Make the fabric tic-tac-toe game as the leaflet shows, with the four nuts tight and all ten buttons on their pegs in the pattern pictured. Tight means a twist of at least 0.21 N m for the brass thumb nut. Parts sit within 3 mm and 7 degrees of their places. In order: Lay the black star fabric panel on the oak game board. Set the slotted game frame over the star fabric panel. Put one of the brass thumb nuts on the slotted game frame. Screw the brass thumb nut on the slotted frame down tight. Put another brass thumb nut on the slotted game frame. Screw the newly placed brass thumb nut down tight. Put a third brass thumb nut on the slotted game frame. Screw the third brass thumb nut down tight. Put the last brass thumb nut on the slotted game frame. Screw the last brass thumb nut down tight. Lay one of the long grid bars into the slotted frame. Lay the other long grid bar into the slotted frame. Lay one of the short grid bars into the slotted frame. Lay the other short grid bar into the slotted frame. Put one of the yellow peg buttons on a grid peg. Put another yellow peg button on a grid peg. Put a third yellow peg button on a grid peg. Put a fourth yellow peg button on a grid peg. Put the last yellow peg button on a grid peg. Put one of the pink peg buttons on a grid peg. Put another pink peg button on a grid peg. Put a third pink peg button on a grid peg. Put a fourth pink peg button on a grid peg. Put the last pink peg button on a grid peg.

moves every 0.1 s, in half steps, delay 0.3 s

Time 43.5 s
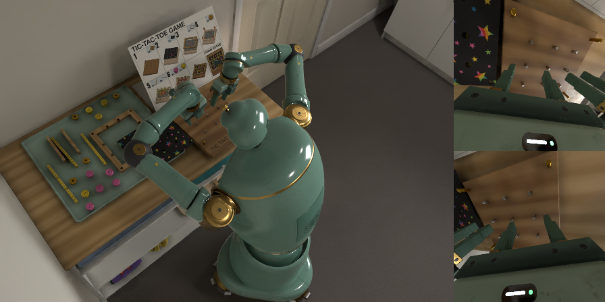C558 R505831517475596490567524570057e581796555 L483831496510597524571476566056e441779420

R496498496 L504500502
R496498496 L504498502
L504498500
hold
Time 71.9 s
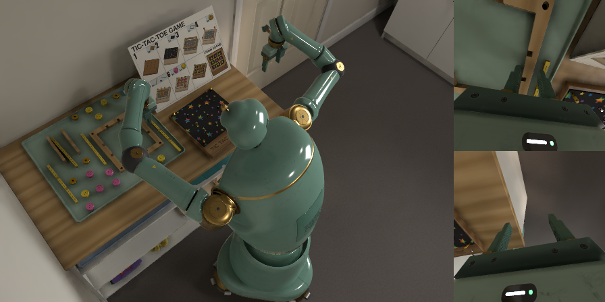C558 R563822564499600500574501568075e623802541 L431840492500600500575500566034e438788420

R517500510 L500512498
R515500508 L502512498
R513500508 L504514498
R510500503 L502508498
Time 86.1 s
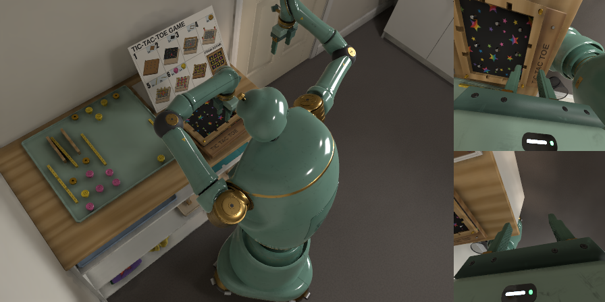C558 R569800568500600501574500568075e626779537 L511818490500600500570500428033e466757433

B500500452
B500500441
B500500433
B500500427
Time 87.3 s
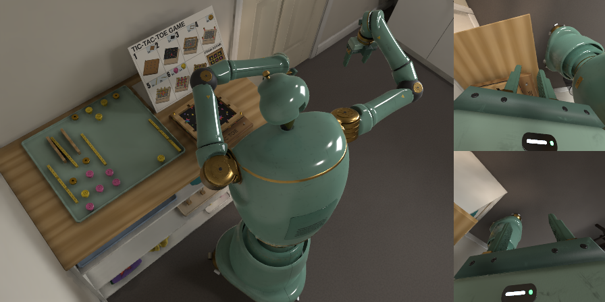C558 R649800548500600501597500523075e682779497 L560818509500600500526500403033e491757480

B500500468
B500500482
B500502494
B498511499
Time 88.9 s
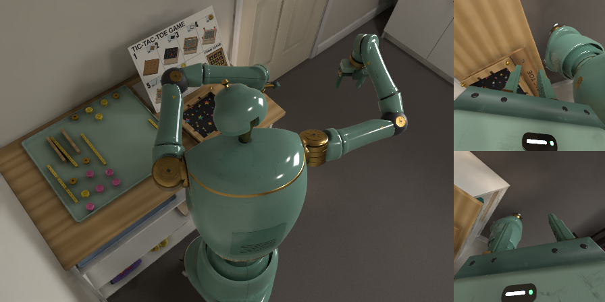C558 R631800517500600500600500506075e658779459 L537818493500600500509500400033e468757479

hold
hold
hold
hold
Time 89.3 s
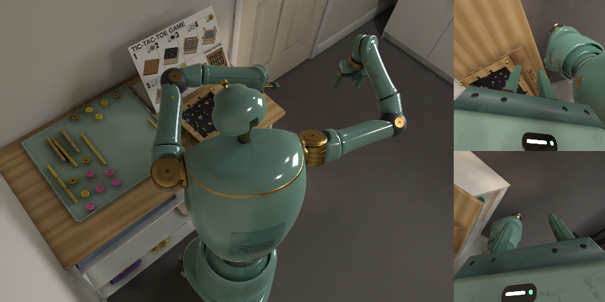C558 R631800517500600500600500506075e657779458 L537818493500600500509500400033e466757478

hold
hold
L490500497500498500500
L480500496
L466502498500494500500
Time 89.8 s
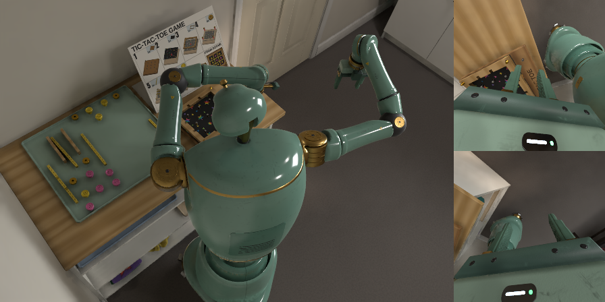C558 R631800517500600500600500506075e657779458 L537818493500600500509500400033e466757478

L454504499500492500500
L434504496500490500500
L418504494500488500500
L408506495500486500500
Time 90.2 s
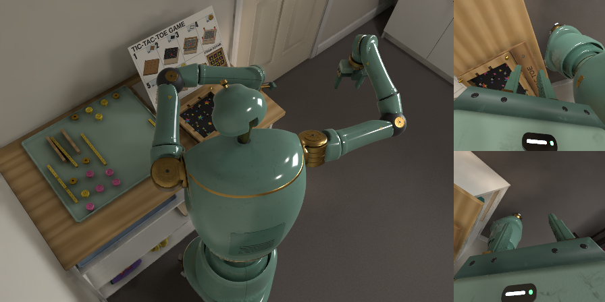C558 R632800517500600500600500506075e657779458 L533818493500600500511500401033e463757478

L402508497500484502500
L398506494498484502500
L396502492498484500500
L396502492500484500500
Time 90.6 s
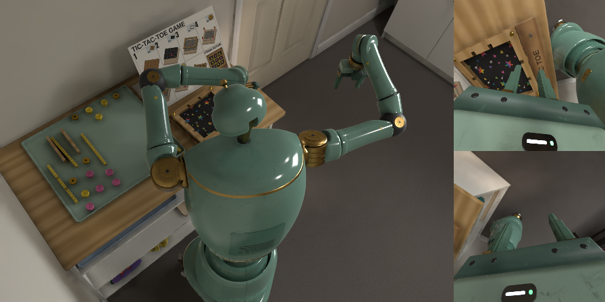C558 R631800517500600500600500506075e657779458 L517820492500600501520501402033e447756475

L396506494500484502500
L400508490500484502500
L403506487500484502500
L403504483500484502500
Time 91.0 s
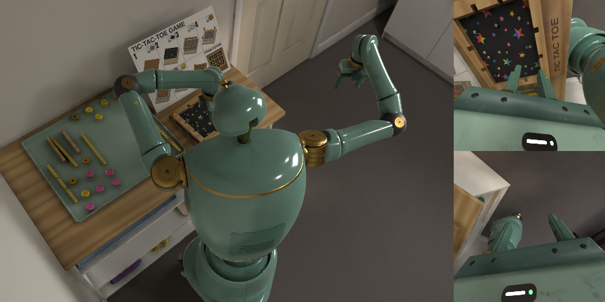C558 R631800517500600500600500506075e657779458 L495821491501600501531500405033e427757467

L402506478500484502500
L402508476500484502500
L402508474498484500500
L403506472498486500500
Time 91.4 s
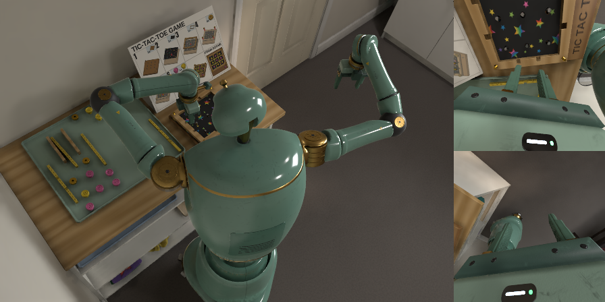C558 R631800517500600500600500506075e657779458 L475822488500600501542501409033e411759455

L403504469500486502504
L403506467500484502500
L403508467500484502500
L404506463500486502500
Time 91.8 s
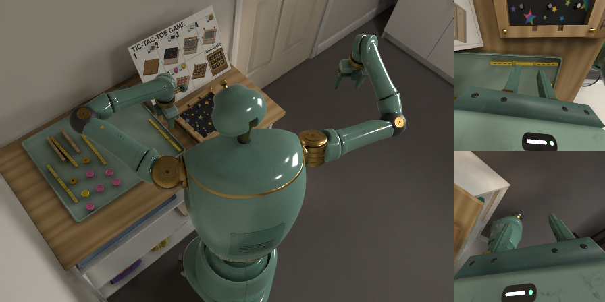C558 R631800517500600500600500506075e657779458 L455824483501600500552500414033e397764438

L406504459500486502500
L406504457498486502500
L404506457498484502500
L405508455500484502500
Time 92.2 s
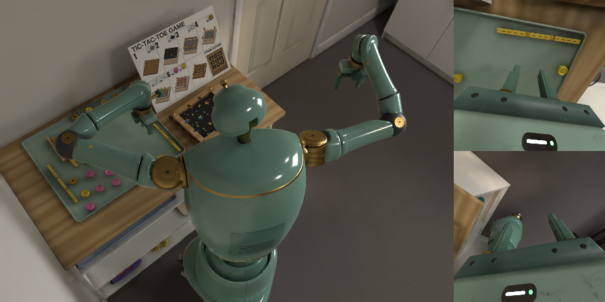C558 R631800517500600500600500506075e657779458 L435826475501600501561500421037e389770418

L407508455500486502500
L409508455498486502500
L408508459498486502500
L408506461500486502500
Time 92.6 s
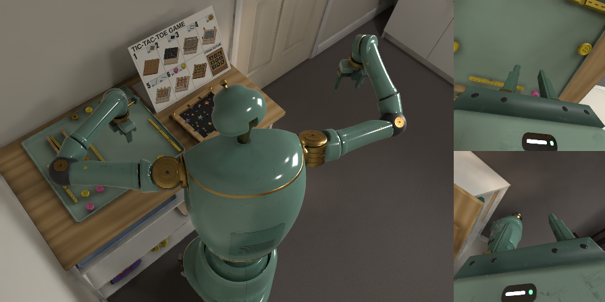C558 R631800517500600500600500506075e657779458 L415827466500600501569500428037e387778399

L410504463500484502505
L415506466500484502500e510520467
L425510469500486500497
L444524477
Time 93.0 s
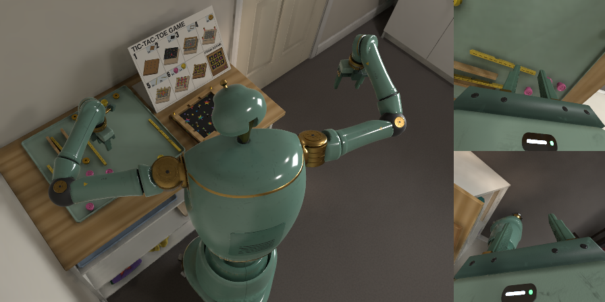C558 R631800517500600500600500506075e657779458 L396829457500600500576500435037e389783386

L464536484500496502500
L481538490
L493534495
L498528500
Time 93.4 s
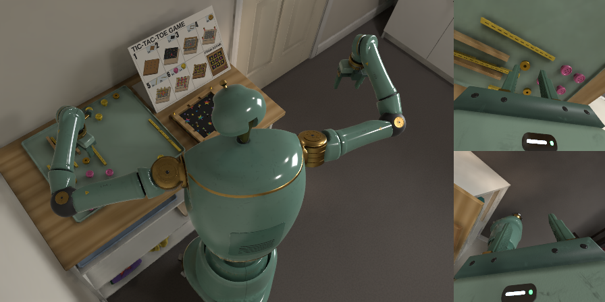C558 R631800517500600500600500506075e657779458 L381832451501600501582500442039e391787380

L500524500
L502520500
L502520498
L500518498
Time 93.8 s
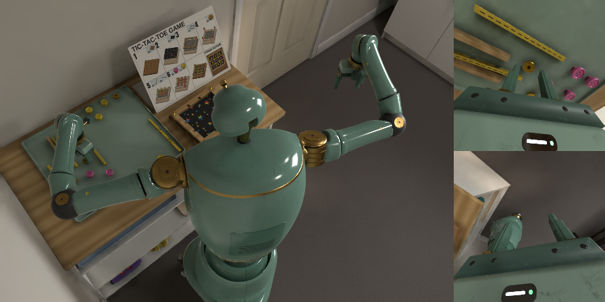C558 R631800517500600500600500506075e657779458 L379839450500600500582500443039e391787378

L500516498
L500508500
hold
hold
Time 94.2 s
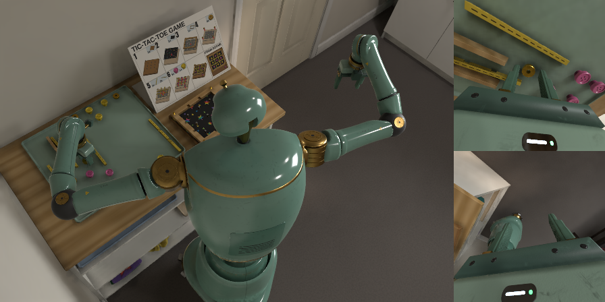C558 R631800517500600500600500506075e657779458 L379844450500600500582500443039e391787378

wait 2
L500504498
L498508498
hold
L500500500500500498500
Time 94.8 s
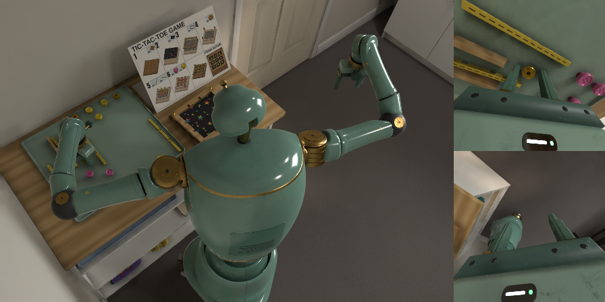C558 R631800517500600500600500506075e657779458 L379845450500600500582501443039e391787378

hold
hold
hold
Le502508500
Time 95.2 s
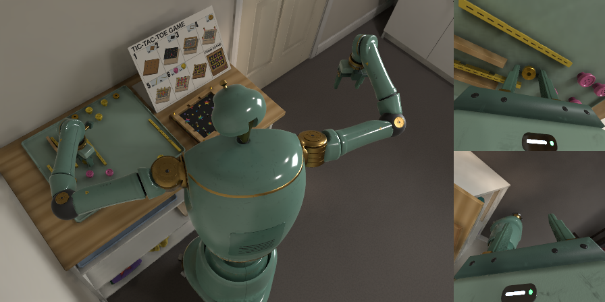C558 R631800517500600500600500506075e657779458 L379846450500600500582500443039e391787378

L498498498500500500495
hold
L498500498500500500495
hold
L500500500500500500495
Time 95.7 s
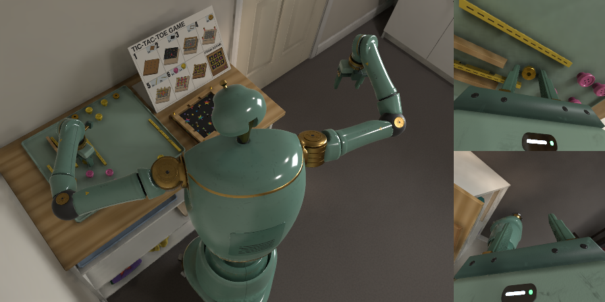C558 R631800517500600500600500506075e657779458 L379846450501600500582500443035e392788378

hold
L500498500500500500495
hold
hold
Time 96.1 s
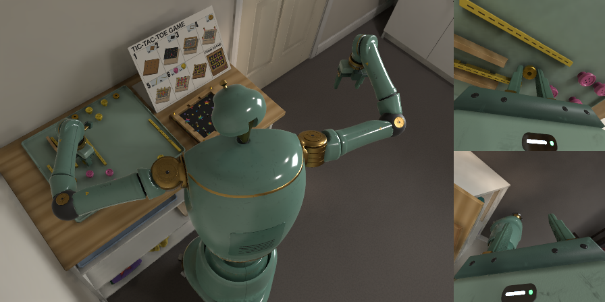C558 R631800517500600500600500506075e657779458 L378846450501600500582500443026e392788378

hold
L500492500
L500482500
L500474500500496500500
L498468500500494500500
L498458502500488500500
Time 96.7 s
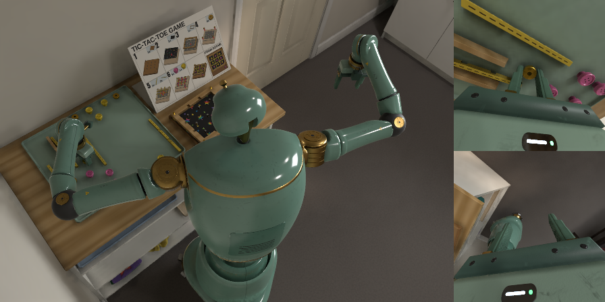C558 R631800517500600500600500506075e657779458 L378845450501600500582500443026e391788378

L502450502500484500500
L511452507500480500500
L524460515498476500500
L537474525498472500500
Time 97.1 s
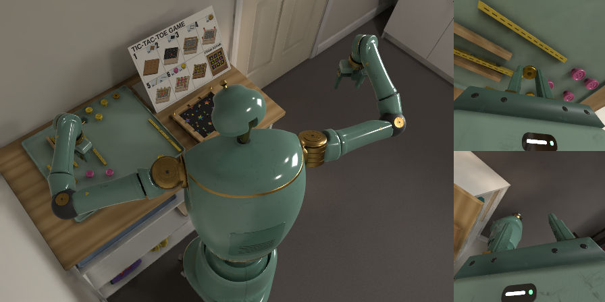C558 R631800517500600500600500506075e657779458 L378837450500600501586500449026e391787379

L547486532500468500500
L556494537500466500500
L562498539500466500500
L566500540500466498500
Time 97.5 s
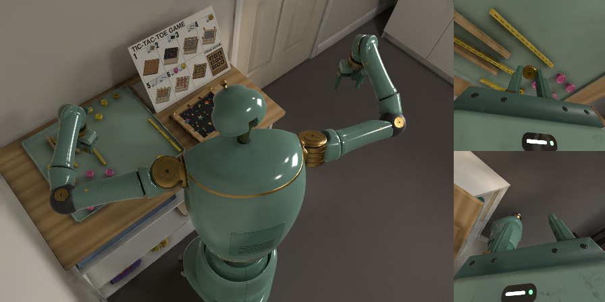C558 R631800517500600500600500506075e657779458 L384830454500600500594500465026e390785382

L566500540502464498500
L564498540500464498500
L562498539500464500500e496478554
L562500541500464500500e495474556
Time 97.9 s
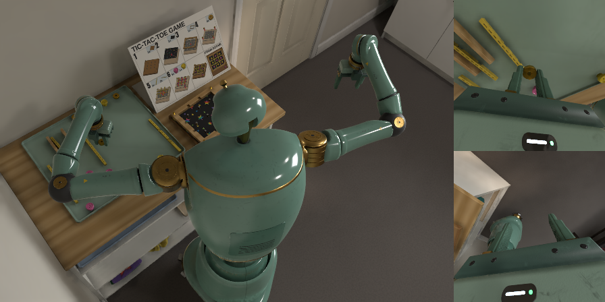C558 R631800517500600500600500506075e657779458 L397830463500600500600500490026e388782390

L562500541502466500500e499474558
L562498541502466498500
L564494542500464498500
L562496537500464498500
